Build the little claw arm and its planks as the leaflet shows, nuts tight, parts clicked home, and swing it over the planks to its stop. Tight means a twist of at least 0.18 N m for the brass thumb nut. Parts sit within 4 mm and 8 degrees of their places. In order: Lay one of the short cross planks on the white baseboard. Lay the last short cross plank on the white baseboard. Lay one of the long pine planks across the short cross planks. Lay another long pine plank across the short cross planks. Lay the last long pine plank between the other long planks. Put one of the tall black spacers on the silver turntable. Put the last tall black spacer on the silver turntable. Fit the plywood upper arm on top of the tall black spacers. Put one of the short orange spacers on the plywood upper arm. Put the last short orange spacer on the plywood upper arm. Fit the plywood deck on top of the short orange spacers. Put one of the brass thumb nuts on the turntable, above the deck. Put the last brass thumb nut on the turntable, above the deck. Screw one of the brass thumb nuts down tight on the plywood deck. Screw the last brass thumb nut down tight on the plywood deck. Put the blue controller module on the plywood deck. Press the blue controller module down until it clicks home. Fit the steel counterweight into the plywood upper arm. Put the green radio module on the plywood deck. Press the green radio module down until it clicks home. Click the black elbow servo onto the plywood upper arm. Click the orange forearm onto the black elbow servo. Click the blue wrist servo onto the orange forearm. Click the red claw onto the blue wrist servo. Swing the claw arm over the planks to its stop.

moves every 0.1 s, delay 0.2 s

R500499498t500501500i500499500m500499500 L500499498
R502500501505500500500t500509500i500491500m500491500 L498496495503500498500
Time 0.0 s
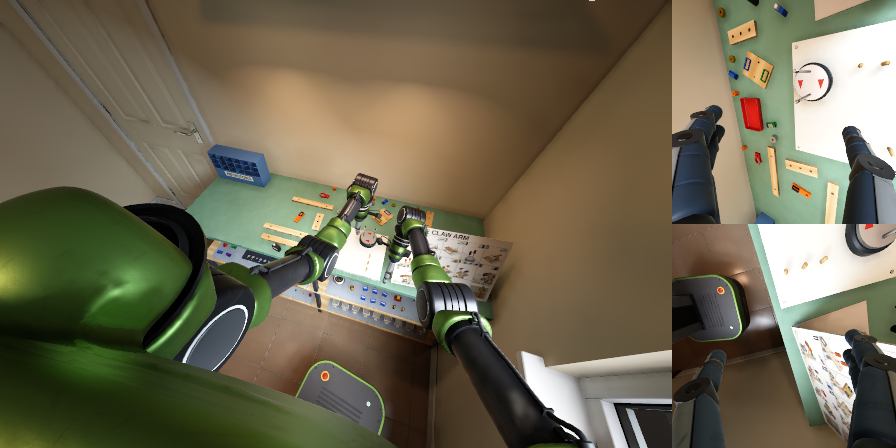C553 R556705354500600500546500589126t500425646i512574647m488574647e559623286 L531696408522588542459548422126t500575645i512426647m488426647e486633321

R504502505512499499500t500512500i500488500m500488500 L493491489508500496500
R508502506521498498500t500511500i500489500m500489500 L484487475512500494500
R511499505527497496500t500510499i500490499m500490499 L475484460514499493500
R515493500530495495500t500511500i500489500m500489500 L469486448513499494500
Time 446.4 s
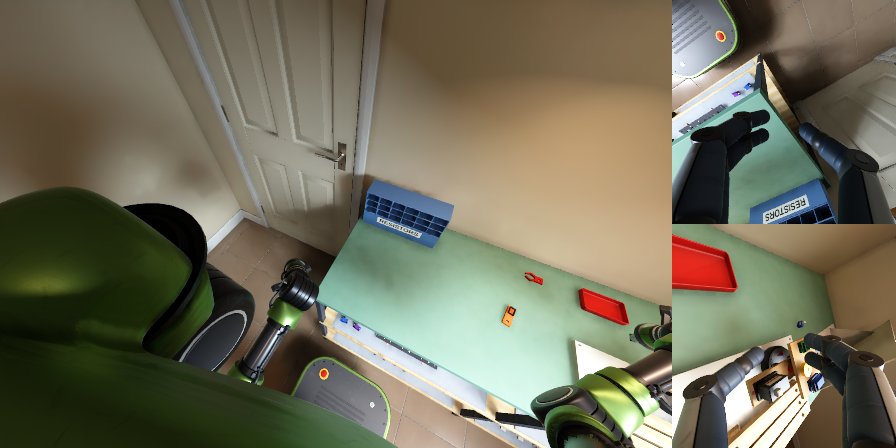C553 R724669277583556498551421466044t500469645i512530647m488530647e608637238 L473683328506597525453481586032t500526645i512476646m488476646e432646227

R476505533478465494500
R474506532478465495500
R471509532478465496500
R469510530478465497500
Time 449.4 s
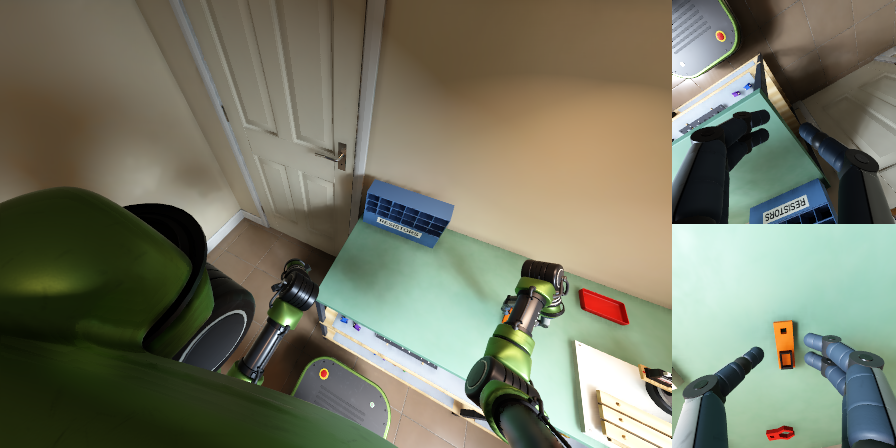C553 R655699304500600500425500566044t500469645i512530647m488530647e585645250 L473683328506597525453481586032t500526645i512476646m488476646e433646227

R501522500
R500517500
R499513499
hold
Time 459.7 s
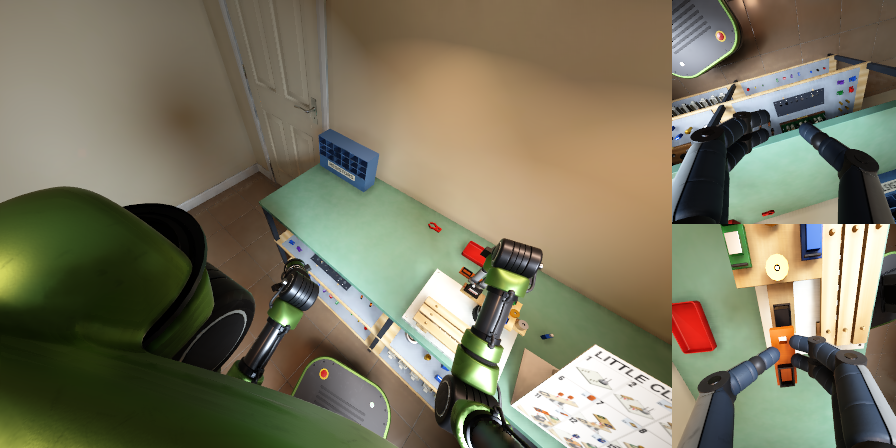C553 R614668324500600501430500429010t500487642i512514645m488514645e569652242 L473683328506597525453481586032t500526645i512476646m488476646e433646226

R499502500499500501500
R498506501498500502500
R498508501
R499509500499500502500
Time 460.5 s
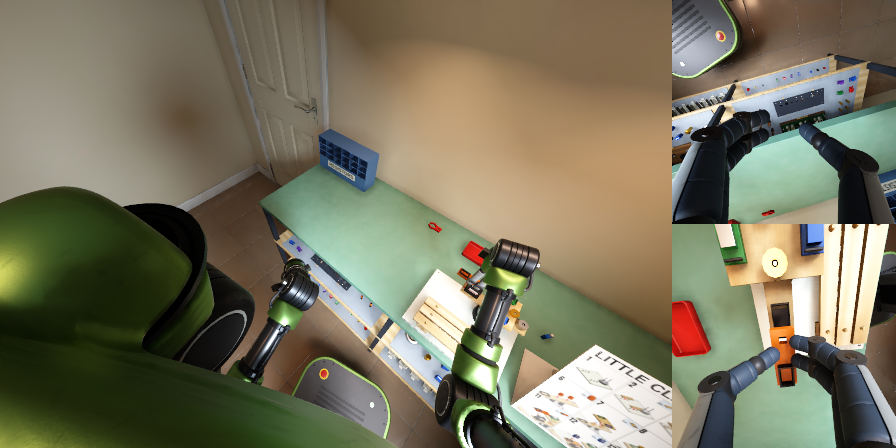C553 R613671324497600499430497429010t500487642i512514645m488514645e569652242 L473683328506597525453481586032t500526645i512476646m488476646e433646226

hold
hold
hold
R499500500
R499501500500499500500
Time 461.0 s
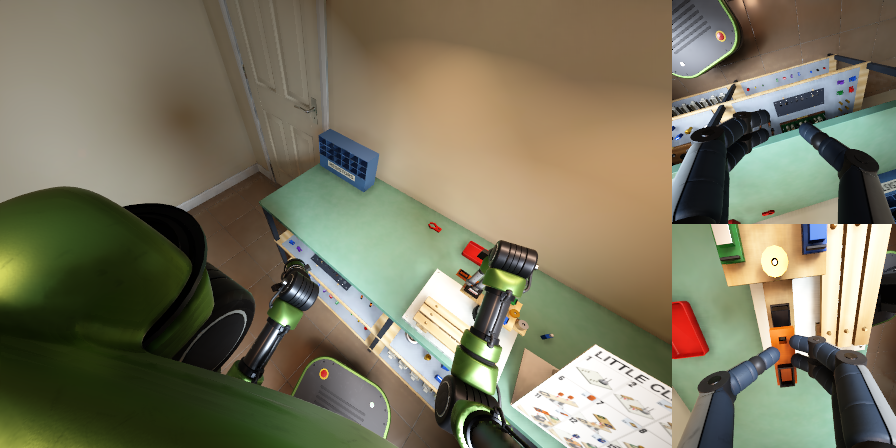C553 R613672324497600499430497429010t500487642i512514645m488514645e568652242 L473683328506597525453481586032t500526645i512476646m488476646e433646227

R499502500
R499503500
R499504500
R499504499
R499505499
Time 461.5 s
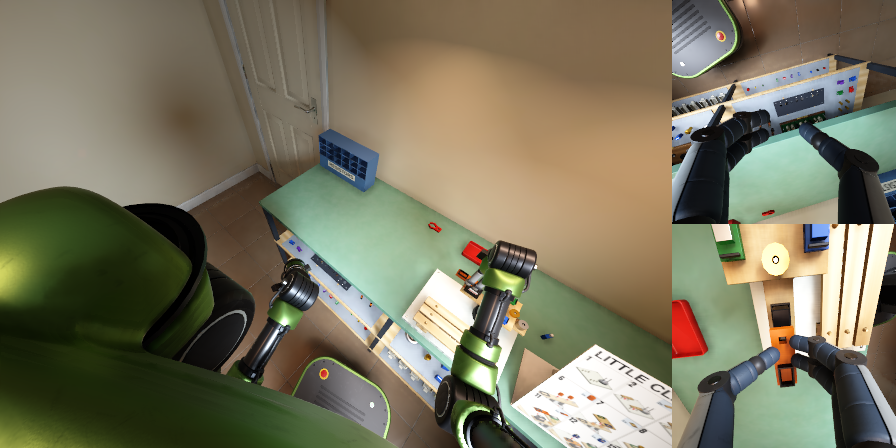C553 R613673325497600499431497428010t500487642i512514645m488514645e568653242 L473683328506597525453481586032t500526645i512476646m488476646e433646227

R500507499
R500507499
R500505499
hold
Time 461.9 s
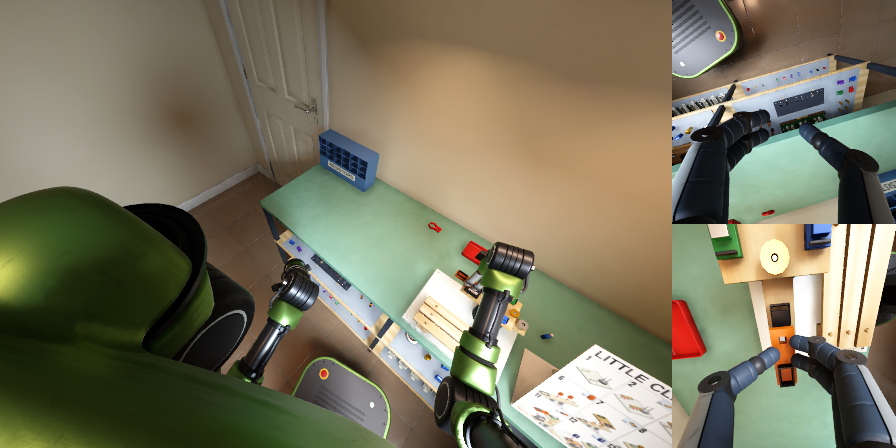C553 R613675325497600498431497428010t500487642i512514645m488514645e568653242 L473683329506597525453481586032t500526645i512476646m488476646e433646227

hold
hold
hold
hold
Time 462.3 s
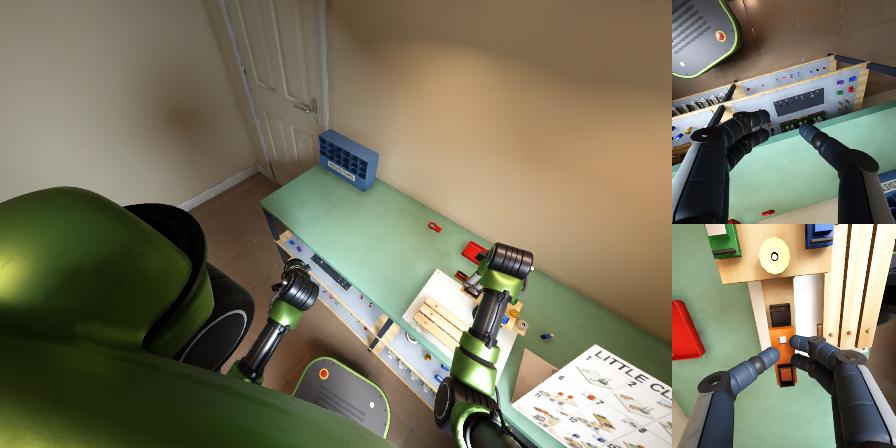C553 R613675325497600498431496428010t500487642i512514645m488514645e568653242 L473683329506597525453481586032t500526645i512476646m488476646e433646227

R500504499
R500506499
R499508499
R500510499
R500513499
R500515499
R500516500
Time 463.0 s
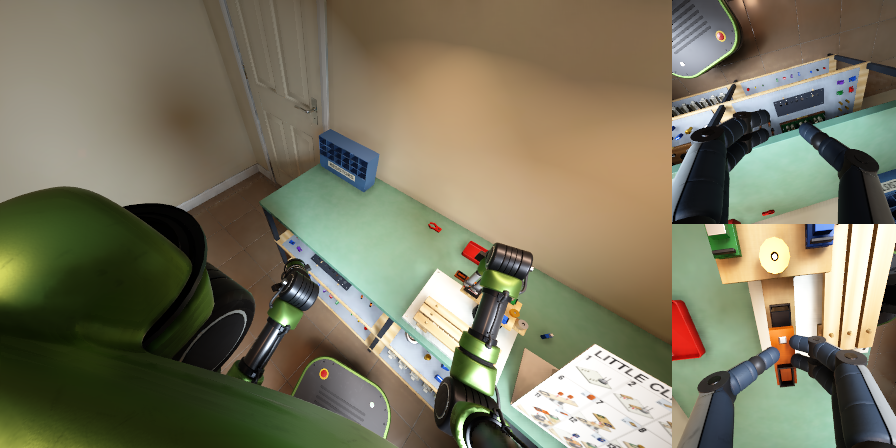C553 R614676325497600499431497428010t500487642i512514645m488514645e569653242 L473683329507597525453481586032t500526645i512476646m488476646e433646227

R501501501
hold
hold
R500501500
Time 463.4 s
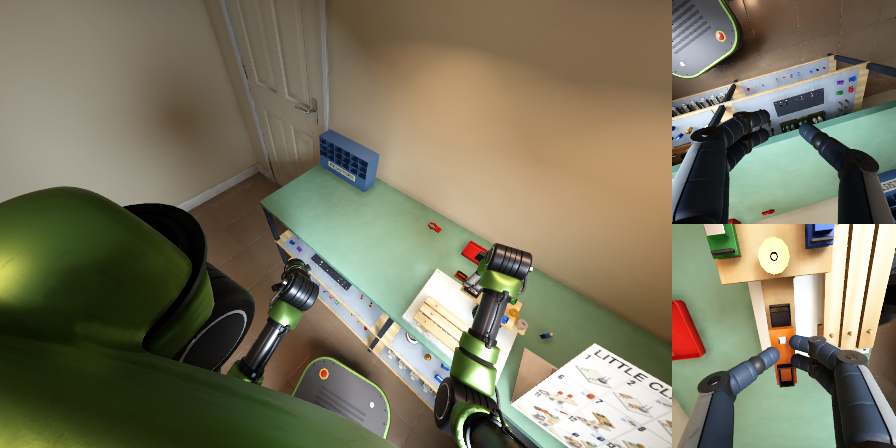C553 R614676325497600498431497428010t500487642i512514645m488514645e569653243 L473683329507597525453481586032t500526645i512476646m488476646e434646228

hold
hold
R500500500500500500500
hold
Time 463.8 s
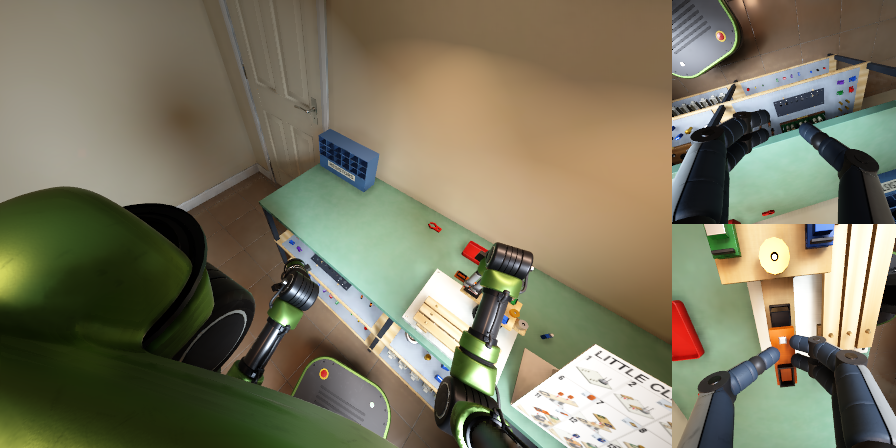C553 R613676325496600498431496428010t500487642i512514645m488514645e568653242 L473683329506597525453481586032t500526645i512476646m488476646e433646227

hold
hold
hold
Rt500527484i500477488m500476488
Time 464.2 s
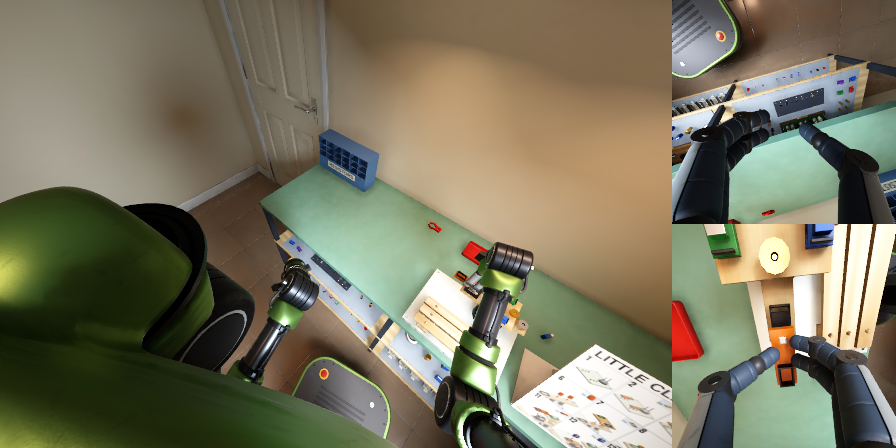C553 R613676325496600498431496428010t500487642i512514645m488514645e568653242 L473683329506597525453481586032t500526645i512476646m488476646e433646227

Rt500514494i500488495m500488495
Rt500495502i500504500m500504500
Rt500487503i500510501m500511501
Rt500485504i500512502m500512502
Rt500483504i500509502
Rt500494502i500504501m500503501
Rt500499500
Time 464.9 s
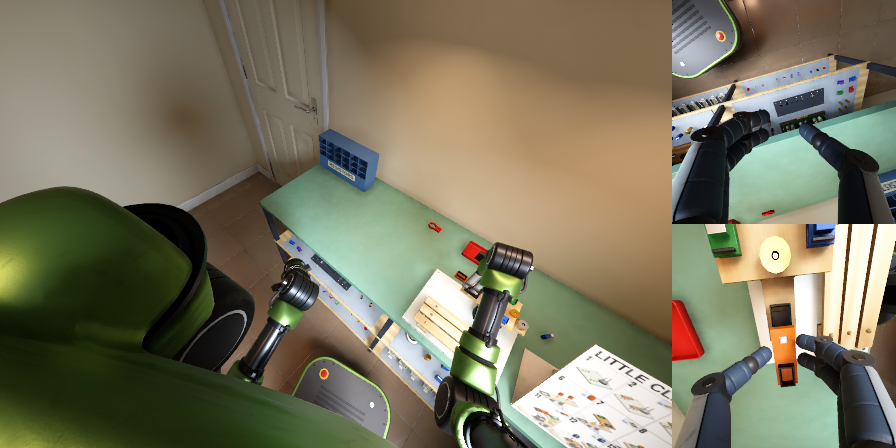C553 R613676325496600498431496428034t500473646i512525647m488525647e568653242 L473683328506597525453481586032t500526645i512476646m488476646e433646227

R503495496500502499500t500504499i500498499m500497499
R510488493500506499500t500510497i500493498m500493498
R520483488500514499500t500504499i500498499m500497499
R530484483500523499500t500508498i500494499m500493499
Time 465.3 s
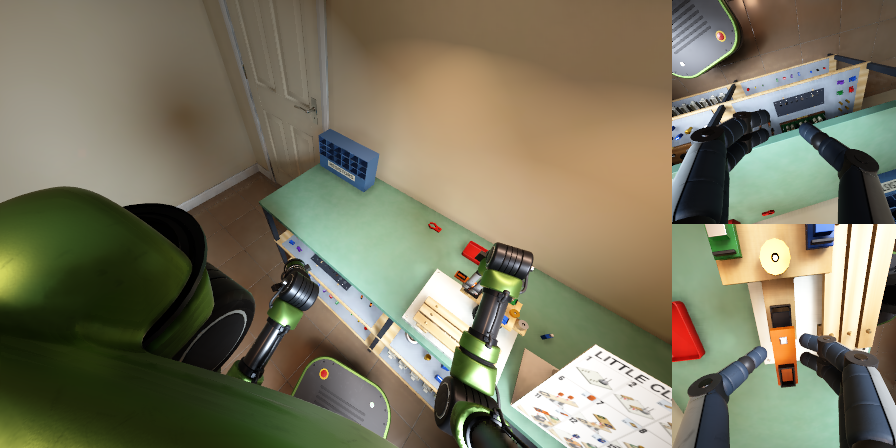C553 R614675324497600498429496430031t500475645i512523646m488523646e568653242 L473683328506597525453481586032t500526645i512476646m488476646e433646227

R538489479500530499500t500498501i500502501m500502501
R542493477499533499500
R544496476499534499500
R544498476499535498500
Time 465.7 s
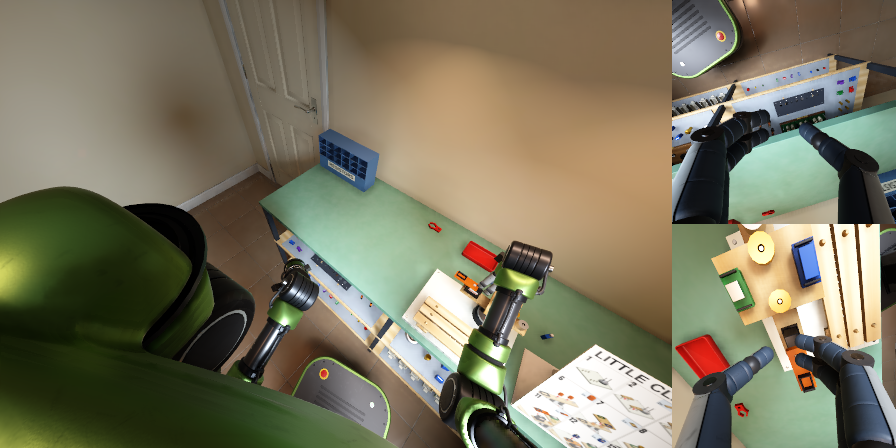C553 R626670318497600499411497455026t500478645i512522646m488521646e572651244 L473683328506597525453481586032t500526645i512476646m488476646e433646227

R544499475499535498500
R543499476499534498500
R544499476499534499500
R543499476499534499500
